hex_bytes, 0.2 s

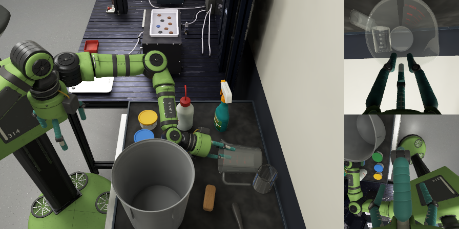R -278 587 461, 0 100 0, -70 0 -71, 102. L 211 894 604, 93 36 -2, -13 40 91, 28. Camera 1000, 0 75 66, 100 0 0

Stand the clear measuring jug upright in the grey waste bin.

8008008008008008000007D47E97E97FA7FB80AEA3
